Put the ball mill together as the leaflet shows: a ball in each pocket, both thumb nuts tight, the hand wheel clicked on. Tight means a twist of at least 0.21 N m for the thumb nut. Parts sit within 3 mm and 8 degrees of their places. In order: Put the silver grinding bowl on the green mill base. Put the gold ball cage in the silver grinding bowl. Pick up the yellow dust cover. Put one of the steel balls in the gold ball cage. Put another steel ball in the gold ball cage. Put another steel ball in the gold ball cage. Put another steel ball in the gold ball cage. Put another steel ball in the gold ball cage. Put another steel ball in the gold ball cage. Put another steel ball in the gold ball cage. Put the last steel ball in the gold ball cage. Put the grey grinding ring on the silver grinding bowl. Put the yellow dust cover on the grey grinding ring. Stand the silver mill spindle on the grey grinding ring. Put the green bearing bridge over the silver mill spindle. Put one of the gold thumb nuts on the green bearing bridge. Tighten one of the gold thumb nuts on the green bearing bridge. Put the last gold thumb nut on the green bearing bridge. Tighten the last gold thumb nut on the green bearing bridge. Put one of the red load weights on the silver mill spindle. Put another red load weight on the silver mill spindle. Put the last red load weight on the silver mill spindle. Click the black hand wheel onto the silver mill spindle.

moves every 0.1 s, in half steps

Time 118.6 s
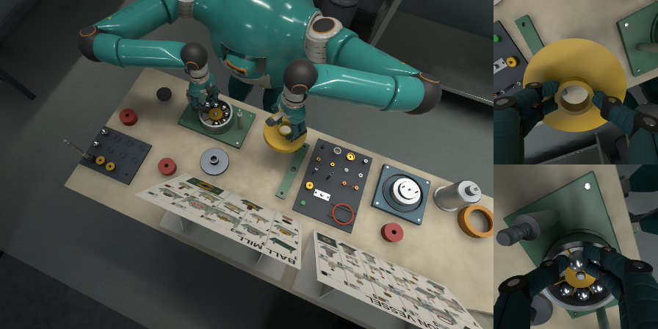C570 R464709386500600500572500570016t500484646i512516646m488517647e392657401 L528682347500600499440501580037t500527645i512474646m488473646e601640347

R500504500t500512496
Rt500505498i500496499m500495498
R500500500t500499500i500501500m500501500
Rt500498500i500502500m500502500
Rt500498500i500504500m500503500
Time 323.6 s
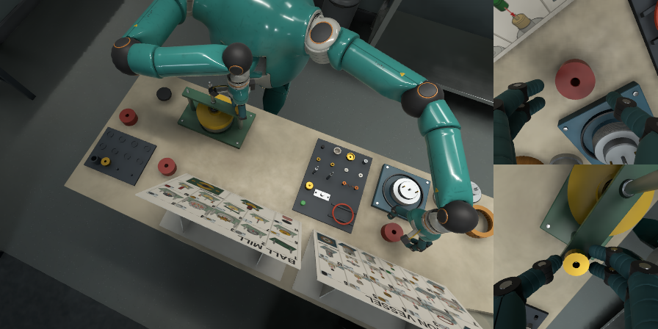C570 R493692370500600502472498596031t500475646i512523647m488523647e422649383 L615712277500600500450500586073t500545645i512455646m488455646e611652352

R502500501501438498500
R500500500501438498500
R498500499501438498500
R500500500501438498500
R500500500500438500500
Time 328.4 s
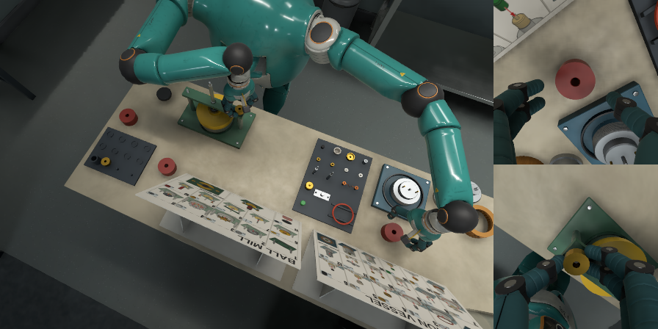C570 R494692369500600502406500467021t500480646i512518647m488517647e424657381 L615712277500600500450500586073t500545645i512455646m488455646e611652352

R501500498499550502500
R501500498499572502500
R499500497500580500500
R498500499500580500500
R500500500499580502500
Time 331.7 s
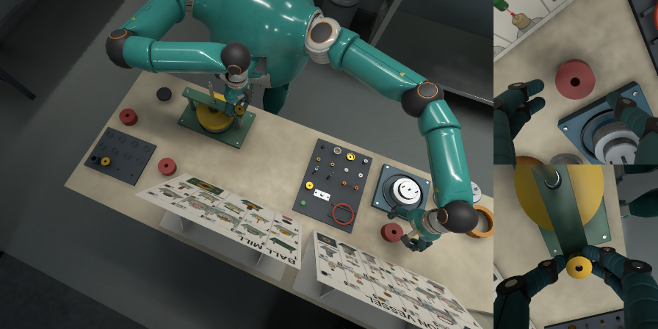C570 R492692370499600501561499579022t500481645i512516646m488524647e421644385 L615712277500600500450500586073t500545645i512455646m488455646e611652352

Rt500496500
Ri500504500
Rt500498500i500504500m500498500
Rm500497499
Rt500499500
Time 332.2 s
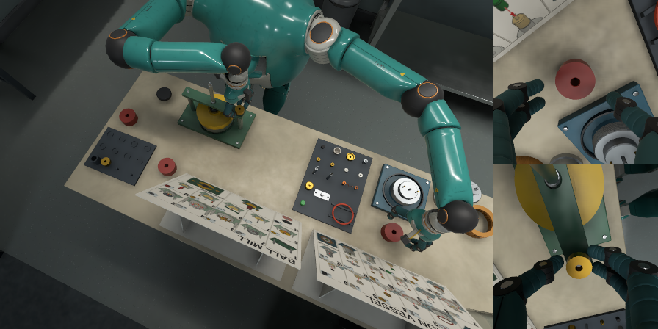C570 R492692370499600501561499579030t500477646i512523647m488525647e421644385 L615712277500600500450500586073t500545645i512455646m488455646e611652352

Rt500499500
Rm500499500
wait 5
R500500500500488500500
R503500499500468500500
R503500499500454500500m500499500
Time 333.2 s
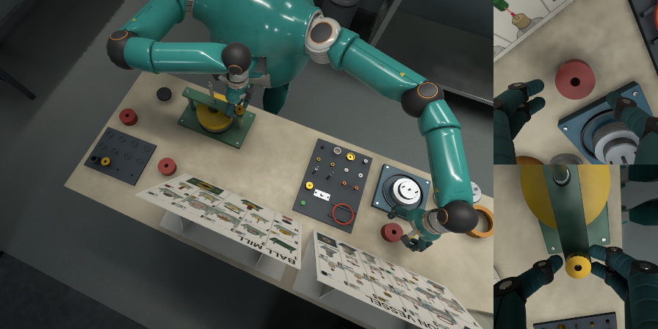C570 R492692370499600501552499585031t500476646i512523647m488524647e421645384 L615712277500600500450500586073t500545645i512455646m488455646e611652352

R502500501501448498500
R502500501501448498500
R502500501500448500500
R502500501500448500500
R502500501501448498500
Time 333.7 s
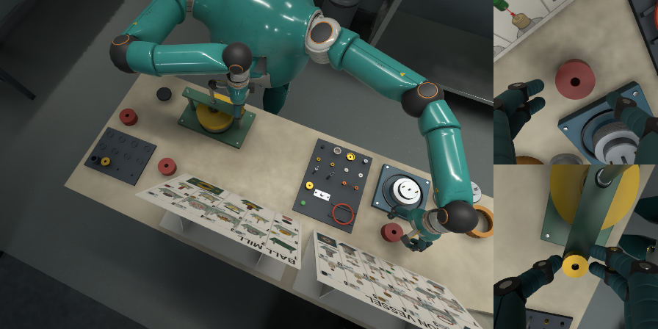C570 R493692370499600501501499600030t500476646i512523647m488523647e422647384 L615712277500600500450500586073t500545645i512455646m488455646e611652352

R499500502501448498500
R499500502500460500500
hold
R503500499500496500500
hold
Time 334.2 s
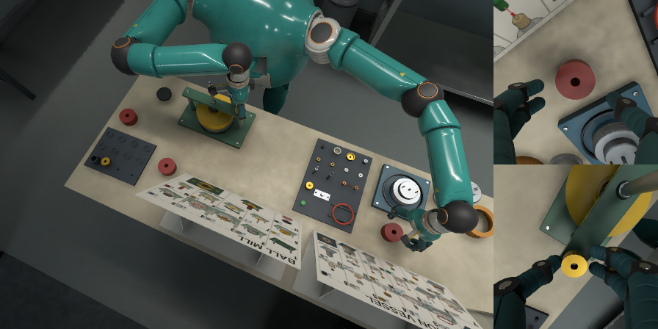C570 R492692370499600501478498598031t500475646i512523647m488523647e422649383 L615712277500600500450500586073t500545645i512455646m488455646e611652352

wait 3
R502500501t500501500
hold
hold
Rt500501499
Rt500501500i500495500m500495500
hold
Ri500495500m500495500
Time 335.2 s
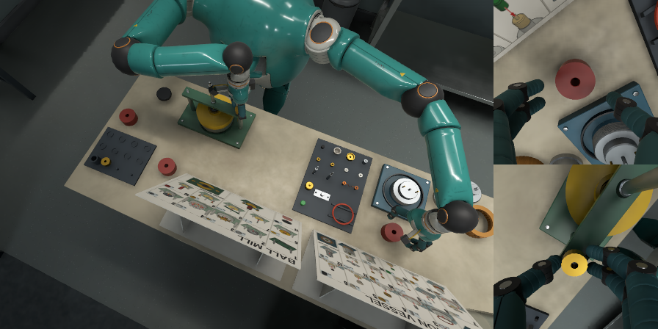C570 R493692370499600501479498598027t500475646i512519647m488519647e422649383 L615712277500600500450500586073t500545645i512455646m488455646e611652352

Ri500495500m500494500
Ri500495500m500495500
Ri500495500m500494500
Ri500499500m500499500
Rt500505499i500498499m500497499
Rt500508497i500496498m500494497
hold
Rt500508498i500495499
Ri500495498
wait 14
R499500502500504500500
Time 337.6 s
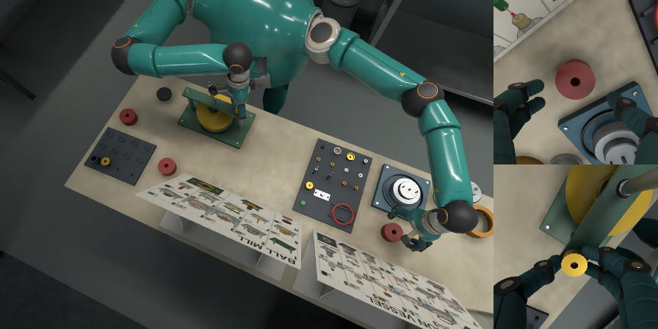C570 R493692370499600501479499598021t500477646i512515646m488515647e422649383 L615712277500600500450500586073t500545645i512455646m488455646e611652352

R500500500500514500500
R500500500500520500500
R500500500500522500500
R500500500500522500500
R500500500500522500500
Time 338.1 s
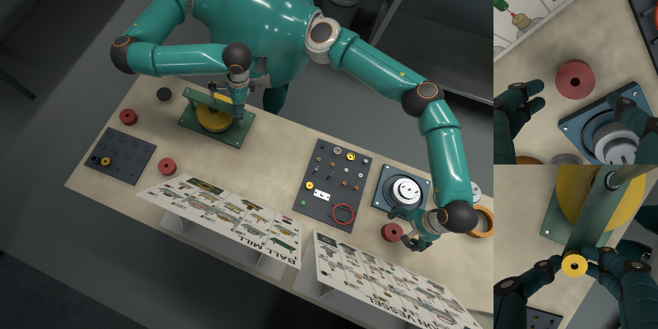C570 R493692370499600501497499600021t500477646i512514646m488516647e422648383 L615712277500600500450500586073t500545645i512455646m488455646e611652352

R500500500500522500500
R500500500499522502500
R503500499499522502500i500497500m500492498
R502500501500522500500
R500500500500522500500
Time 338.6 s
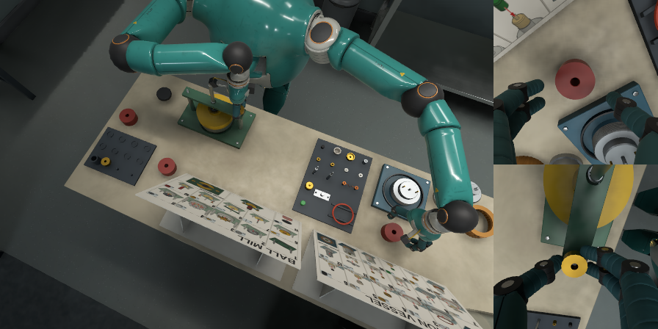C570 R493692371499600501517499599020t500478646i512513646m488517647e422647384 L615712277500600500450500586073t500545645i512455646m488455646e611652352

R500500500500522500500
R500500500500522500500
R501500498500522500500i500499499m500490497
R498500499500522500500
R498500499500524500500
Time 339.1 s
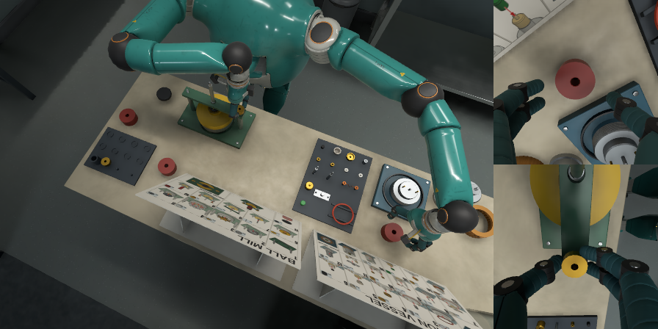C570 R493692371499600502534499594020t500478646i512513646m488518648e421646384 L615712277500600500450500586073t500545645i512455646m488455646e611652352

R498500499499524502500
R498500499499522502500
R500500500501492498500
R500500500501482498500
hold
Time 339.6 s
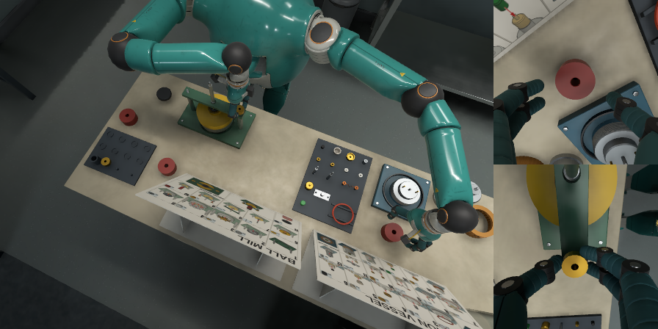C570 R493692371500600502539499592020t500478646i512513646m488518648e421646384 L615712277500600500450500586073t500545645i512455646m488455646e611652352

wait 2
Rt500503499i500499500m500495498
Rt500501500i500500501m500500501
Rt500498500i500502500m500502500
Rt500497500i500503500m500503500
Rt500496499i500504499m500504499
Rt500497500i500504500
Rt500501500i500506500m500504499
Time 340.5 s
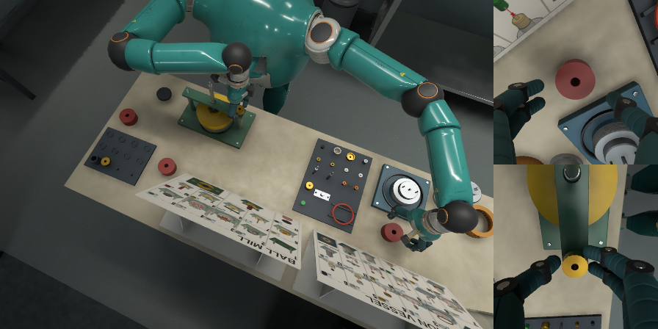C570 R493692371499600502539499592029t500474645i512517646m488522647e421646384 L615712277500600500450500586073t500545645i512455646m488455646e611652352

Ri500506500
Ri500505501m500501500
hold
Rm500499500
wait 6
R500500500500488500500
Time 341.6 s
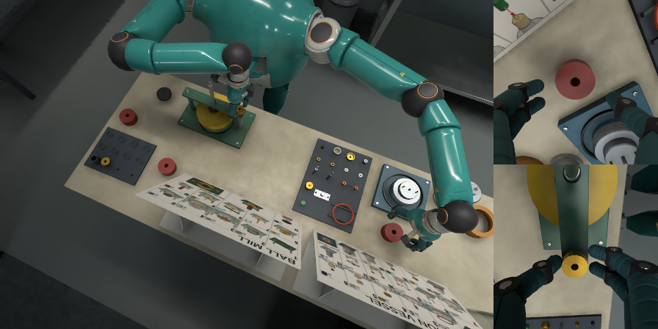C570 R493692371499600502539499592030t500476646i512523647m488523647e421646384 L615712277500600500450500586073t500545645i512455646m488455646e611652352

R502500501500466500500
R502500501501450498500
R502500501501444498500
R502500501500442500500
R502500501500444500500
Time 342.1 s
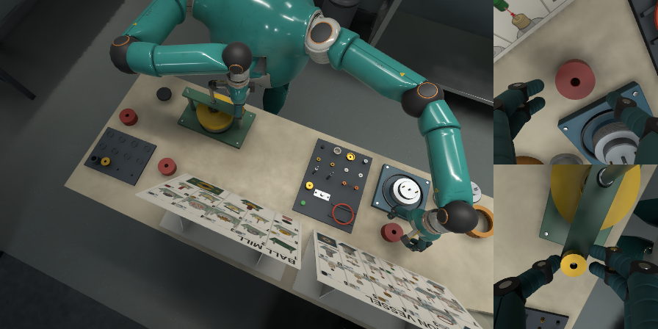C570 R493692371499600502497498600031t500475646i512523647m488523647e422648383 L615712277500600500450500586073t500545645i512455646m488455646e611652352

R501500503501458498500
R501500503500478500500
R501500503500494500500t500502500
Rt500502499
Rt500503499
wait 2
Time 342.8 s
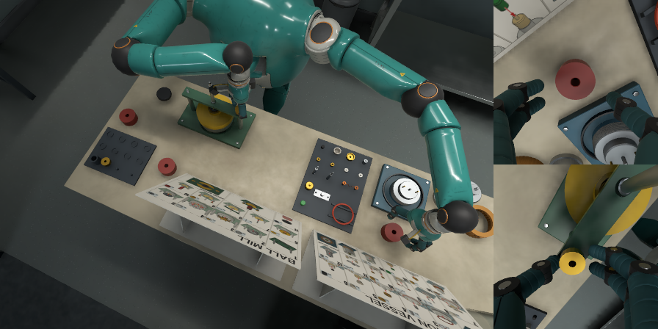C570 R493692371500600502477498597031t500475646i512523647m488523647e422649383 L615712277500600500450500586073t500545645i512455646m488455646e611652352

Rt500504499
hold
R500500500
hold
Rt500501500i500495500m500494500
hold
Rt500501500i500494500m500494500
Rt500501500i500494500m500494500
Ri500495500m500494500
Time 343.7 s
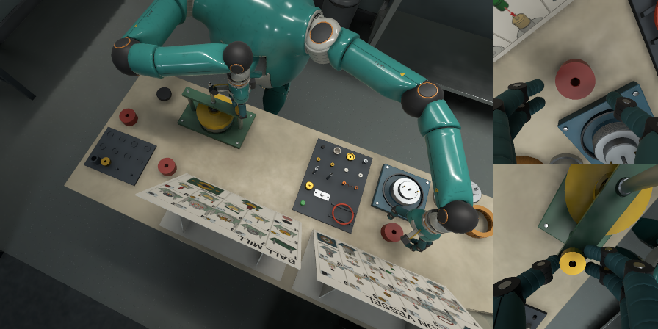C570 R493692371500600502477498597026t500474646i512518647m488518647e422649383 L615712277500600500450500586073t500545645i512455646m488455646e611652352

Ri500494500m500494500
Ri500499500m500494500
Rm500496499
Rt500507498i500495498m500495498
Rt500512496i500491496m500492496
Rt500511497i500492497m500493497
Rt500511497i500491497m500492497
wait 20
R500500500500504500500
R500500500500514500500
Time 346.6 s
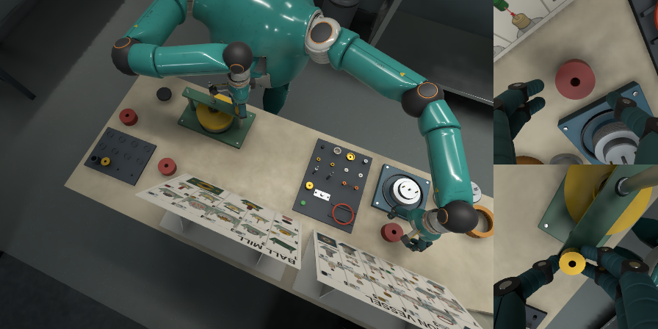C570 R493692371500600502478498598020t500475646i512514647m488512647e422649383 L615712277500600500450500586073t500545645i512455646m488455646e611652352

R500500500500520500500
R500500500499522502500t500513496m500491496
R498500499499522502500t500514495i500490496m500490495
R498500499500522500500t500516495i500489496m500489495
R500500500500520500500
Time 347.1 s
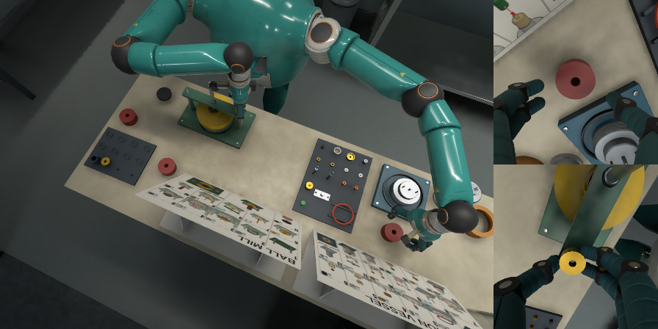C570 R494692371500600502497498600020t500476646i512513647m488512647e422648383 L615712277500600500450500586073t500545645i512455646m488455646e611652352

R500500500500514500500t500515495m500488495
R500500500500510500500
R498500499500510500500
R500500500500496500500
R500500500500494500500
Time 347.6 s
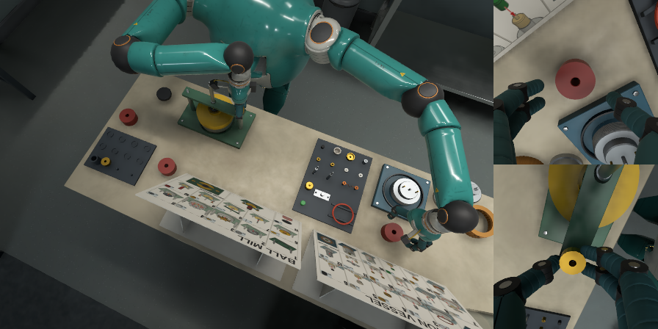C570 R494692371500600502502498600020t500476646i512513647m488512647e422648383 L615712277500600500450500586073t500545645i512455646m488455646e611652352

hold
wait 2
Rt500508498i500494498m500494498
Rt500499500i500499500m500499500
Rt500498500i500502500m500502500
Rt500497500i500503500m500503500
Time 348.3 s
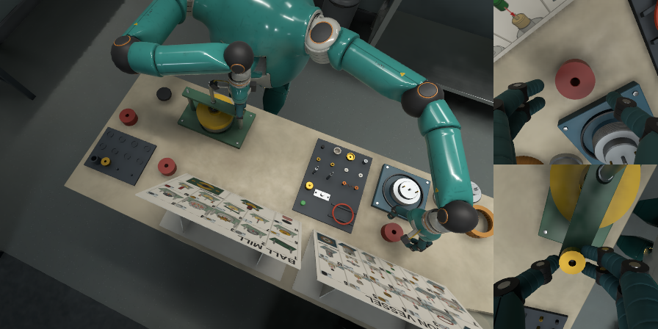C570 R494692371500600502502498600024t500473646i512515647m488514647e422648383 L615712277500600500450500586073t500545645i512455646m488455646e611652352

Rt500497500i500504500m500504500
hold
Rt500500499i500506500m500506500
Rt500503500i500506500m500507500
Rt500505500
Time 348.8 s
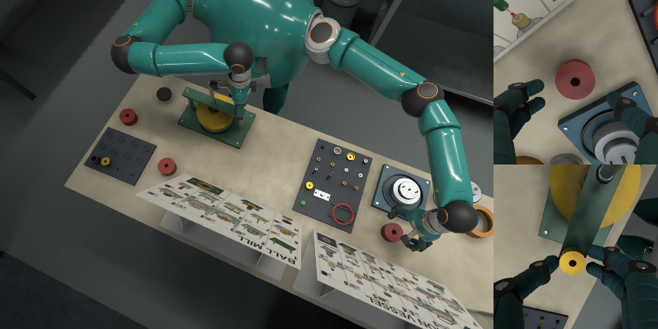C570 R494692371500600502502498600031t500473645i512522647m488521647e422648383 L615712277500600500450500586073t500545645i512455646m488455646e611652352

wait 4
Rt500502499
Rt500503499
hold
hold
R500500500
R498500499t500501500i500495500m500495500e498486504
Ri500494500m500494500
Ri500494500m500494500
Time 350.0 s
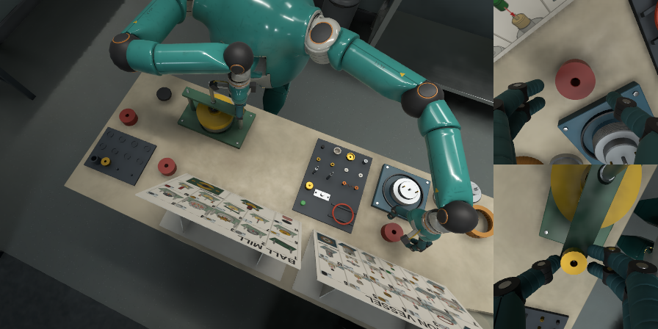C570 R494692371500600502502498600029t500475646i512521647m488521647e422646384 L615712277500600500450500586073t500545645i512455646m488455646e611653352

Rt500501500i500494500m500494500
Rt500501500i500494500m500494500
Ri500494500m500494500
Ri500498499m500498499
Rt500511497i500492497m500493497
R499500497t500520493i500486494m500486494
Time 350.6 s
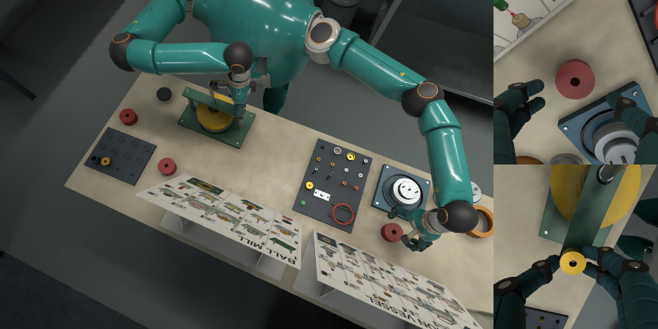C570 R494692371500600502502498600023t500474646i512515647m488514647e422646384 L615712277500600500450500586073t500545645i512455646m488455646e611653352

Rt500526489i500481491m500481491
Ri500480491
Rt500525489i500479491m500480491
hold
Rt500524490
R500498500500504500500
R499498502500506500500
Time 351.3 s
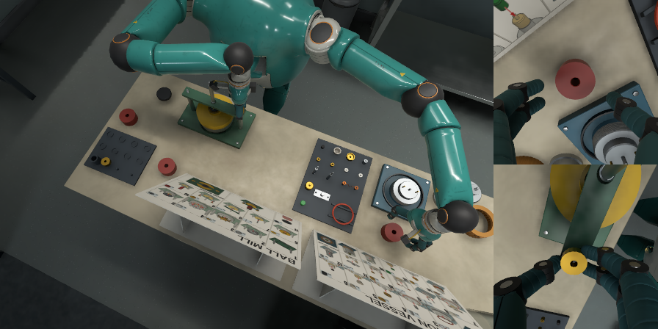C570 R494692371500600502503498600019t500477645i512514647m488513647e422646384 L615712277500600500450500586073t500545645i512455646m488455646e611653352

R499500502500506500500
R500500500500506500500
R500500500500508500500
R500500500500508500500
R500498500500508500500
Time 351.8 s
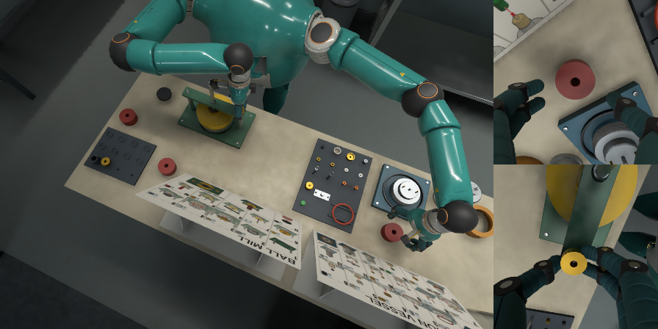C570 R494692371500600502509498600019t500477645i512514647m488513647e422646384 L615712277500600500450500586073t500545645i512455646m488455646e611653352

R500498500500508500500
R500498500500508500500
R500498500498508499500
R500498500498508499500
R500498500500508500500
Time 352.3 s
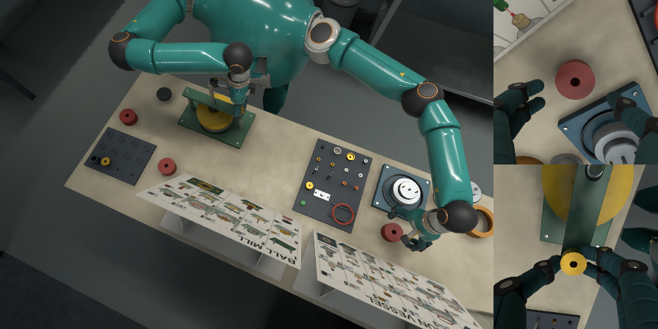C570 R494692371500600501516499599019t500477645i512513647m488514647e422645384 L615712277500600500450500586073t500545645i512455646m488455646e611653352

R501498498500508500500
R501498498499508502500
R502498501500508500500
R502498501500508500500i500482492
R503498499500508500500
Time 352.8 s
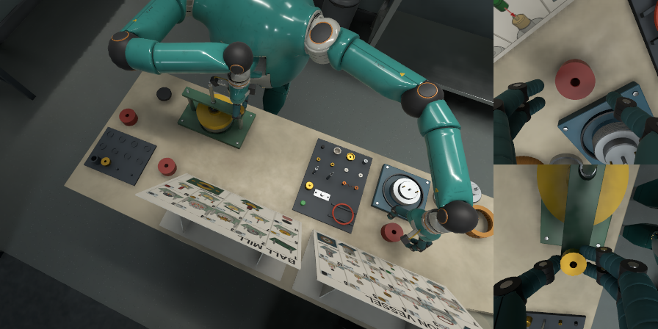C570 R494692371500600502523499597019t500477645i512512647m488514647e422645384 L615712277500600500450500586073t500545645i512455646m488455646e611653352

R503498499500508500500
hold
R502498501500504500500
hold
R502498501500504500500
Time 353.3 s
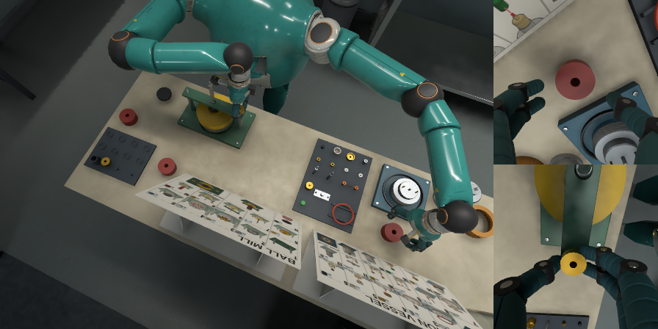C570 R494692371500600502526499597019t500477645i512512647m488514647e422645384 L615712277500600500450500586073t500545645i512455646m488455646e611653352

hold
R501500498
R501500498500504500500
hold
hold
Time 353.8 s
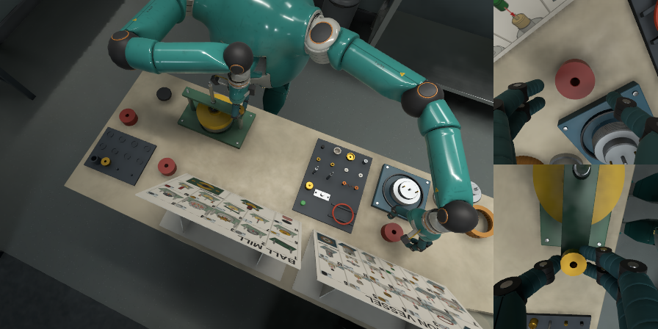C570 R494692371500600502528499596018t500477645i512512647m488514647e422645384 L615712277500600500450500586073t500545645i512455646m488455646e611653352

R503500499500504500500
hold
R503500499500504500500
R501500498500506500500
R501498498500506500500
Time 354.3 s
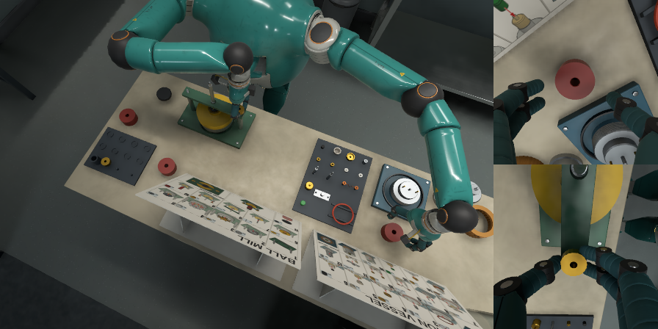C570 R494692371500600502531499595018t500478645i512512647m488514647e422644384 L615712277500600500450500586073t500545645i512455646m488455646e611653352

R501498498500506500500
hold
R501498498500504500500
R503498499500504500500
R501498498500504500500
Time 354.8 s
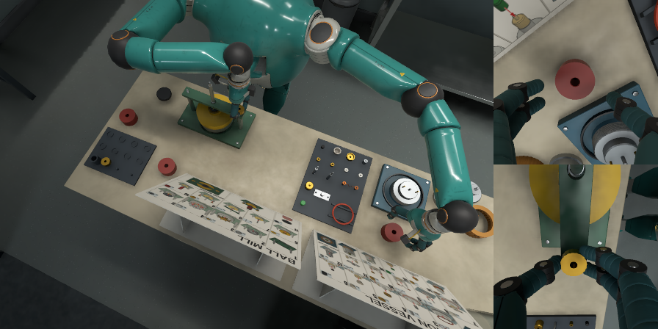C570 R494692371500600502534499594018t500478645i512512646m488514647e422644384 L615712277500600500450500586073t500545645i512455646m488455646e611653352

R501498498500504500500
hold
R503498499500504500500
hold
R501500498500504500500
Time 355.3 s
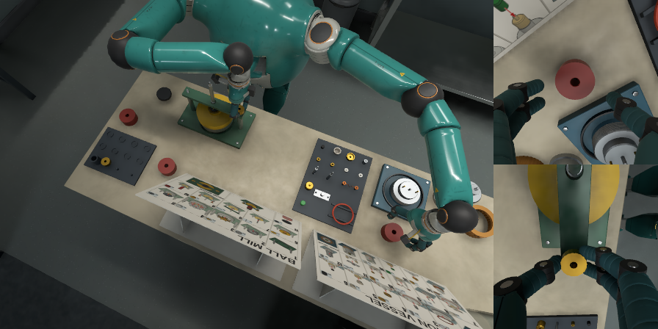C570 R494692371500600502535498594018t500478645i512512646m488514647e422644384 L615712277500600500450500586073t500545645i512455646m488455646e611653352

R501500498500504500500m500479490
R503500499500504500500
hold
hold
R503498499500504500500
R503498499500506500500
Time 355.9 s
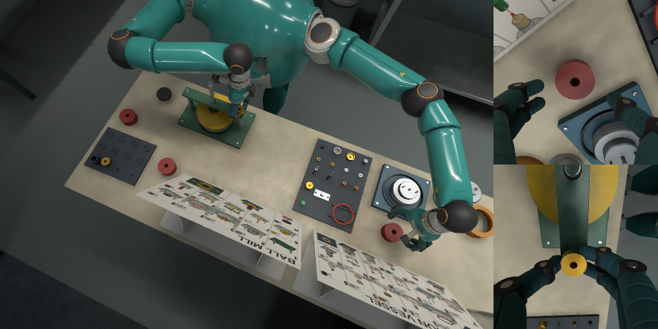C570 R494692371499600502537499593018t500478645i512512646m488514647e422644384 L615712277500600500450500586073t500545645i512455646m488455646e611653352

R502498496500508500500
hold
R503498499498506499500
R503498499498508499500
R503498499500508500500
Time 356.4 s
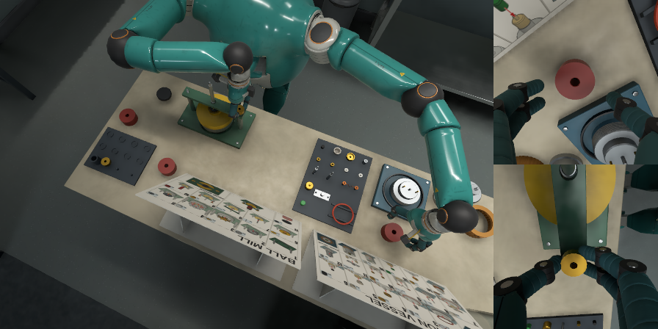C570 R494692371500600501542499591018t500478645i512511646m488514647e422644384 L615712277500600500450500586073t500545645i512455646m488455646e611653352

R503498499500506500500
R503498497500506500500
R503498497500506500500
R503498497500506500500
R505498498500508500500i500484493m500478490
